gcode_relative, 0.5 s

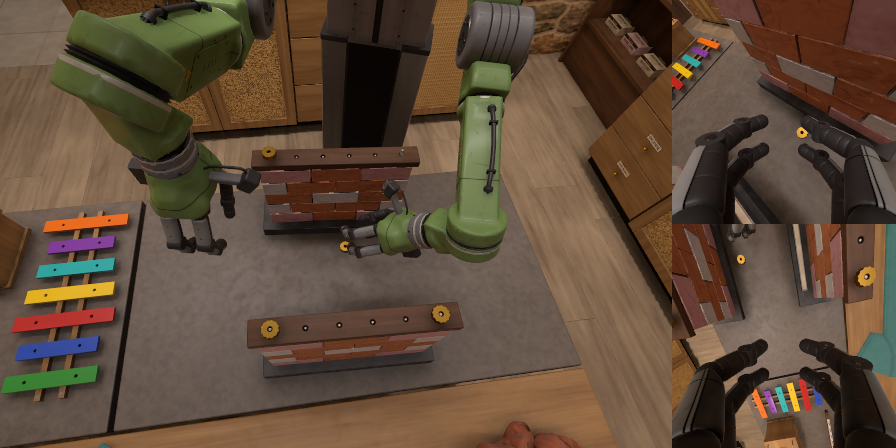R 560 -149 333, 0 0 -100, 99 12 0, 34, tips 19 -25 147, 18 25 146, -18 26 147, -18 -26 147. L 427 55 147, -22 -66 -72, -77 57 -29, 35, tips 18 26 147, 18 -25 147, -18 -25 147, -18 25 147. Base. Camera 760 63 782, -47 -8 -88, -21 98 2

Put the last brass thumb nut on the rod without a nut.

T1 G91 G1 X0.0 Y0.0 Z0.0 A0.0 B0.0 C0.0 S34.7
T2 G91 G1 X-18.2 Y-23.2 Z-37.1 A-2.4 B13.4 C9.7 S35.2
